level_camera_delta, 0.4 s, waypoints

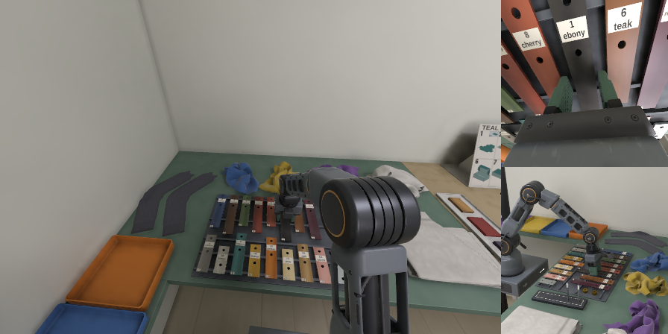R 137 594 479, 1 99 12, 100 0 -9, 44. Base. Camera 628, 0 60 80, 100 0 0

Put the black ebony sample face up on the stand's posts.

R501506501500499500500 B500500500
